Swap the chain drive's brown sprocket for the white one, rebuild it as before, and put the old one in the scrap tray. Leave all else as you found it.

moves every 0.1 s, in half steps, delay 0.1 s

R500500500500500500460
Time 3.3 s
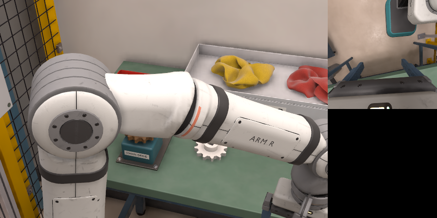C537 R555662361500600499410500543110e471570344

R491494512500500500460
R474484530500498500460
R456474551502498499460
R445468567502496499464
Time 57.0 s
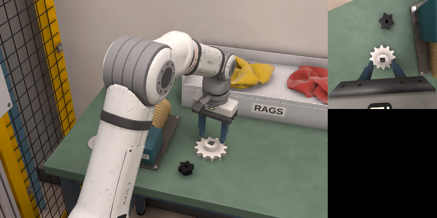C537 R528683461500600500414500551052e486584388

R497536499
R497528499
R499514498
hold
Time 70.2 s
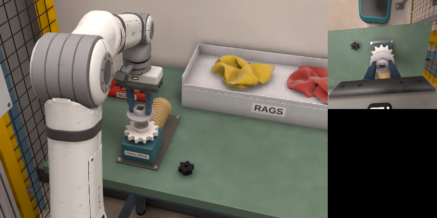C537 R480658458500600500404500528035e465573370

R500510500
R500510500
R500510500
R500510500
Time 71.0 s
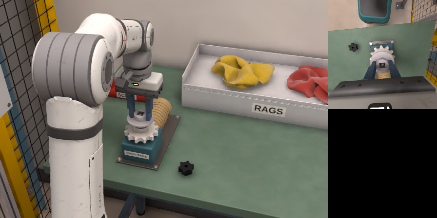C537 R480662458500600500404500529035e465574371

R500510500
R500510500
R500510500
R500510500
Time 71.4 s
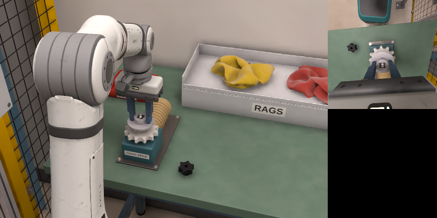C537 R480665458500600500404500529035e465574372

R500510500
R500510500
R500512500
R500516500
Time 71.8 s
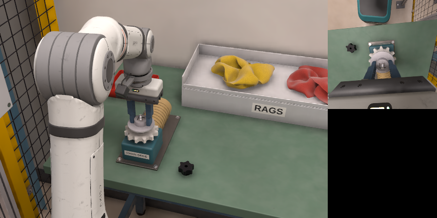C537 R480666458500600500404500529035e465574373

R501500502
R500500500
hold
hold
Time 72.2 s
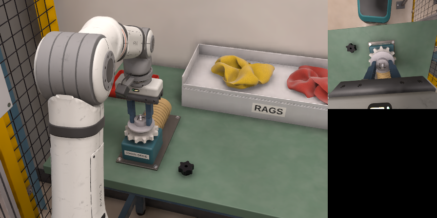C537 R480666458500600500404500529035e465574372

hold
hold
R500500500500500500513
hold
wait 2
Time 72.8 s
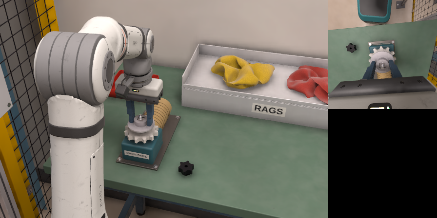C537 R480666458500600500404500529044e465574372

hold
R499486498
R499462498500500500506
R515450490
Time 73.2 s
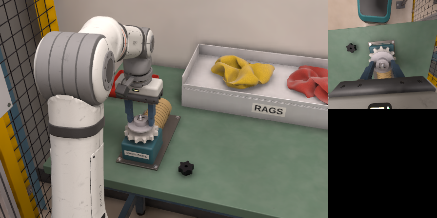C537 R480666458500600500404500529048e465574372

R539452476
R561472462
R575498454
R578522451
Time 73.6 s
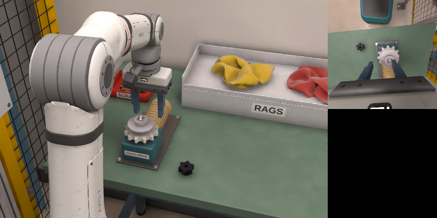C537 R487656453500600500404500529054e466572366

R575538454499500498500
R565554457
R553572467
R537580477
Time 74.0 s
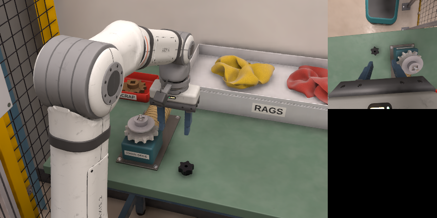C537 R504666442500600500404500529054e470572364

R522580486
R512568493
R505550497
R502526499
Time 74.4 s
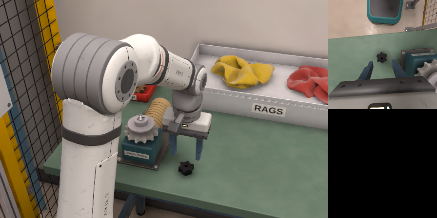C537 R509682439500600500404500529054e474574370

R499508498
hold
R500500500
hold
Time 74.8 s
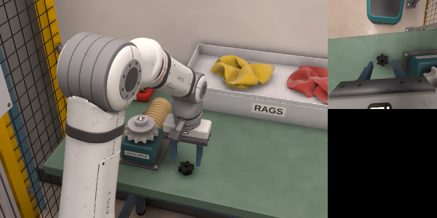C537 R509685439500600500404500529054e474574370

hold
R500502500
R500520500
R500540500
R500542500
R499532498
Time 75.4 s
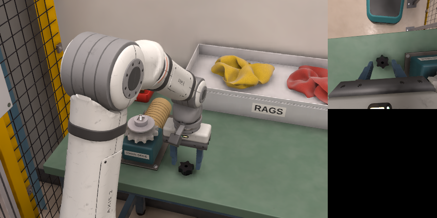C537 R509690439500600500404500529054e476576373

R499518498
hold
hold
R500498500500500500476
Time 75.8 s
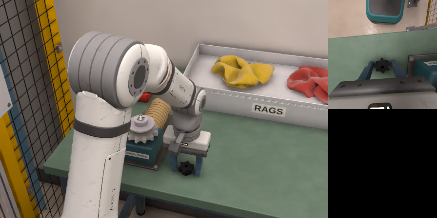C537 R509694439500600500404500529054e477576375

hold
hold
hold
hold
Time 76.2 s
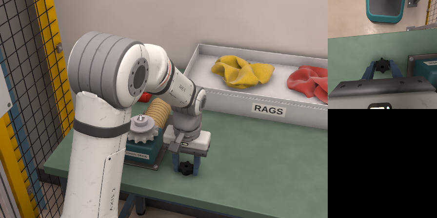C537 R509693439500600500404500529041e477576375

hold
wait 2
R500474500
R498444501500498500500
R494418501500486500500
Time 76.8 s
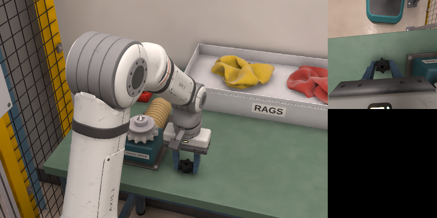C537 R509690439500600500404500529041e476576374

R490406506500472500500
R481404512500444500500
R473410517500416500500
R466428521500400500500
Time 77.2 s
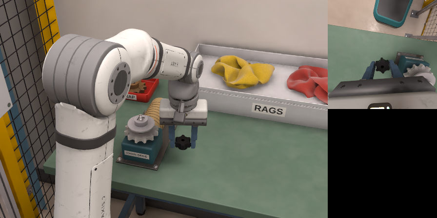C537 R506670441500600500400500497041e471572365

R463448523500394500500
R464464522500392500500
R465474524500390500500
R463482523500390500500
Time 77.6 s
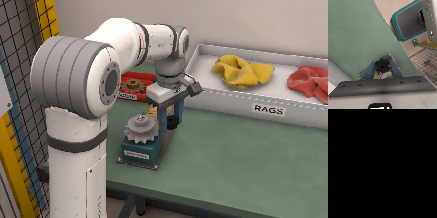C537 R497658447500600500441500419041e467572363

R463488523500390500500
R464490522500390500500
R464492522500390500500
R464494522500392500500
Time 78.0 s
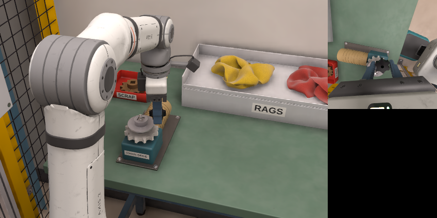C537 R490656451500600500510500401041e466572365

R464496522500392500500
R467498523501394502500
R468504520501404502500
R476512515500428500500
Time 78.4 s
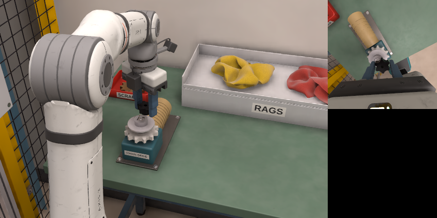C537 R483656456500600500579500439041e465573368

R485516510500454500500
R493512504501478502500
hold
hold
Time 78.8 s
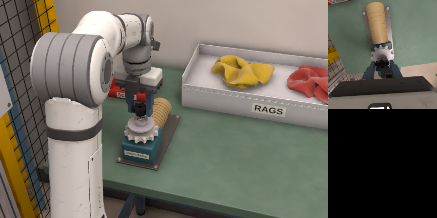C537 R480658458500600500594500465041e465573370

R500500500500500500500
hold
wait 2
R500504500
R500508500
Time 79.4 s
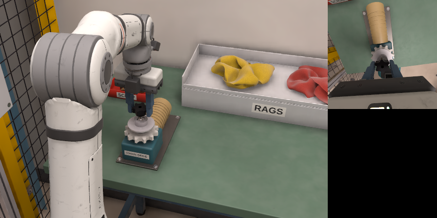C537 R480658458500600500594500465041e465573370

R499510498
R499510498
R500510500
R500512500
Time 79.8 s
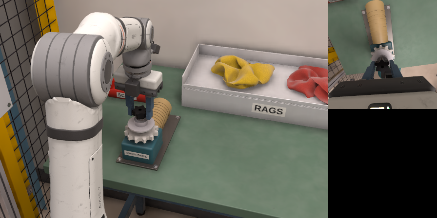C537 R479661458500600500594500465041e465573370

R500512500
R500500500
hold
hold
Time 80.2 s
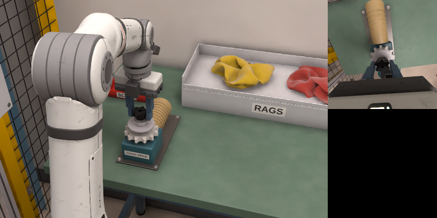C537 R479661458500600500594500465041e465574371

hold
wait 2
R500500500500546500500
R500502500500592500500
R500502500500610500500
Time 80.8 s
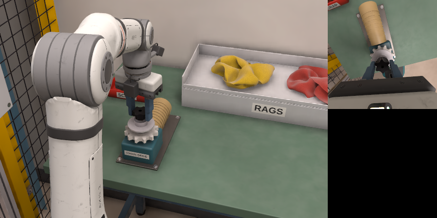C537 R479661458500600500583500444041e465574371

R500502500500612500500
R500502500500610500500
R500502500500610500500
R500502500500612500500
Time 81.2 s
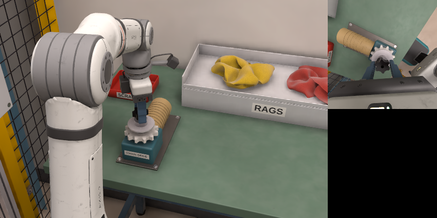C537 R480661458500600500514500401041e465574371

R500502500500612500500
R500502500500612500500
R500502500500612500500
R500502500501610502500
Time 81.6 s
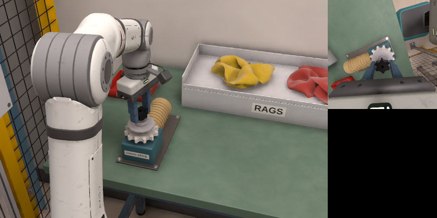C537 R480661458501600500435501424041e465574371

R500502500501610502500
R500502500500612500500
R500502500499612503500
R500502500501610502500
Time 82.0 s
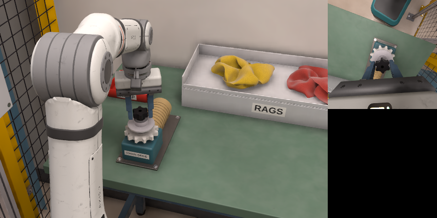C537 R479661458501600500400501498041e465574371

R500502500501610502500
R500502500501612502500
R500502500501612502500
R500502500501612502500
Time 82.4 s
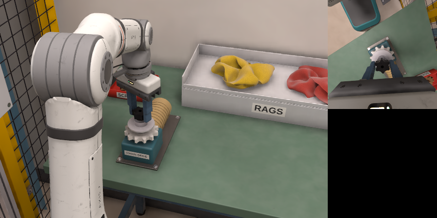C537 R479661458501600500432501573041e465574371

R500502500501612502500
R500502500501610502500
R500502500501610502500
R500502500501612502500
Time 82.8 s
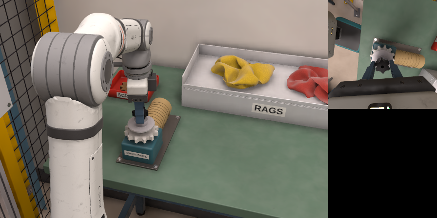C537 R479661458501600500509500600041e465574371

R500502500501612502500
R500502500500612500500
R500502500500612500500
R500502500500610500500
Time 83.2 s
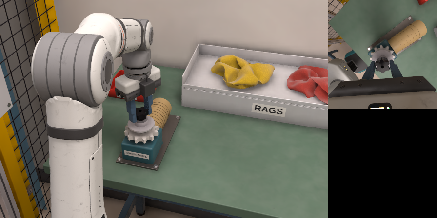C537 R479662458500600499581500559041e465574371

R500502500500604500500
R500502500500566500500
hold
hold
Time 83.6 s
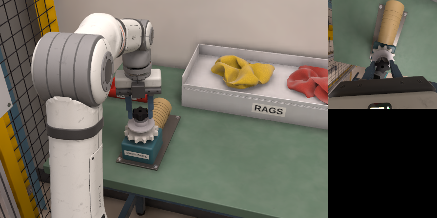C537 R479662458500600500600500503041e465574371

hold
R500502500500500500510
R500502500500500500508
hold
hold
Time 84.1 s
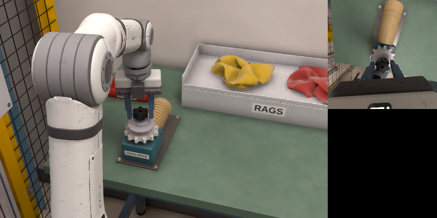C537 R479662458500600500600500502049e465574371

R500498500502472499500
R500498500502424499500
R500498500500392500500
R500498500500384500500
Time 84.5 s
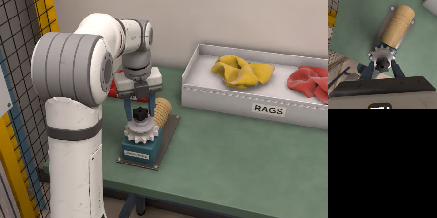C537 R479662458500600500587500549049e465574371

R500500500500382500500
R499500498500380500500
R500500500500382500500
R500500500500382500500
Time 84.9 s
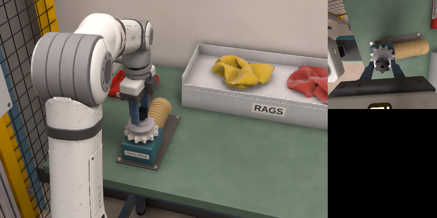C537 R479662458500600500527500596049e465574371

R502500499500382500500
R500500500500382500500
R500498500500382500500
R500500500500380500500
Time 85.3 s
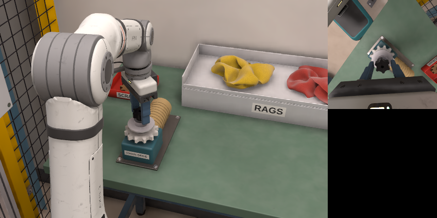C537 R479662458500600500433500575049e465574371

R500500500500380500500
R500500500502382499500
R500500500502382499500
R500498500499382498500
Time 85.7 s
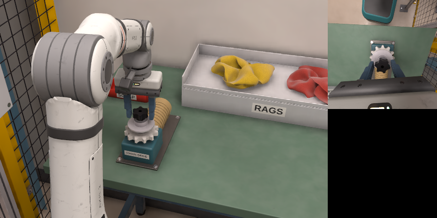C537 R480662458500600500400500505049e465574371

R500500500499382498500
R500500500500382500500
R499498498500382500500
R500500500500382500500
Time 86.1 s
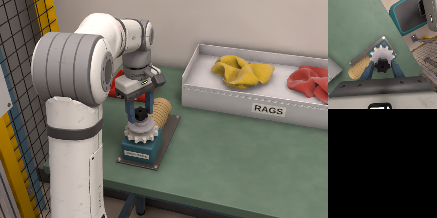C537 R479662458500600500442500418049e465574371

R500500500500380500500
R502500499500380500500
R500500500502408499481
R500500500502456499500
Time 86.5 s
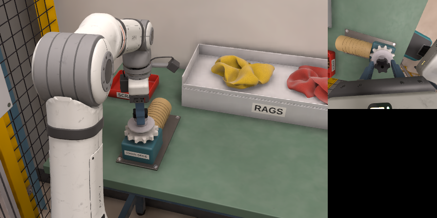C537 R480662458500600500515500401049e465574371

R500498500500490500500
hold
hold
hold
R500500500500528500500
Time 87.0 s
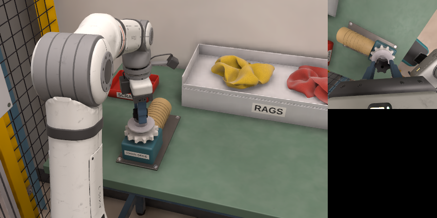C537 R480662458500600500526500403040e465574371

R500500500500574500500
R500500500500606500500
R500500500500618500500
R500500500501620502500
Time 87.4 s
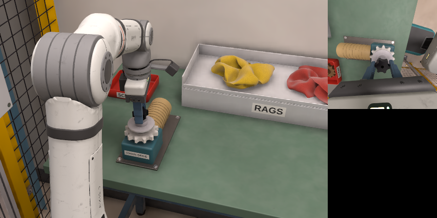C537 R480662458501600500478500402040e465574371

R500500500501618502500
R500500500499618503500
R500500500501618502500
R500500500501620502500
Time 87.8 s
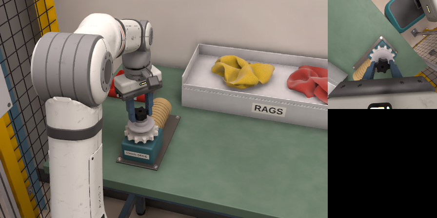C537 R480662458501600500410501456040e465574371

R500500500501620502500
R500500500501618502500
R500500500501618502500
R500500500501618502500
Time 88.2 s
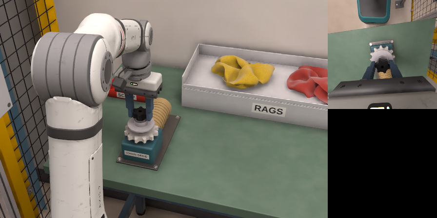C537 R479662458501600500410501543040e465574371

R500500500501618502500
R500500500501620502500
R500500500501620502500
R500500500503618501500
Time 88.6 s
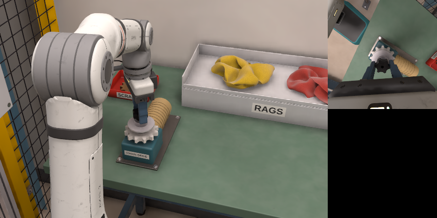C537 R479662458500600499478501597040e465574371

R500500500502618499500
R500500500500618500500
R500500500502618499500
R500500500502618499500
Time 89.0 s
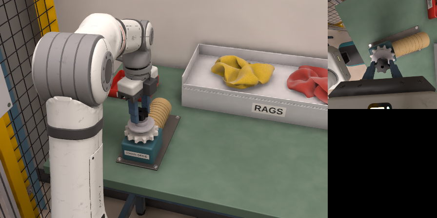C537 R479662458500600499562501578040e465574371

R500500500500620500500
R500500500500592500500
R500500500500544500500
hold
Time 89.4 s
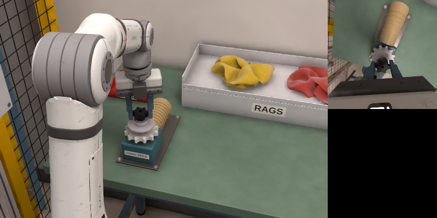C537 R479662458500600500600500508040e465574371

hold
R500500500500500500510
R500500500500500500509
hold
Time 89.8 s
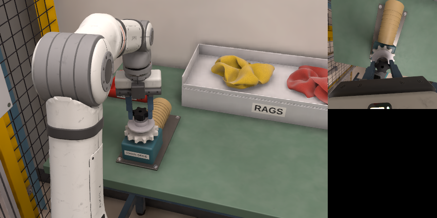C537 R479662458500600500600500503040e465574371

hold
R500498500500492500500
R500498500500450500500
R500500500502406499500
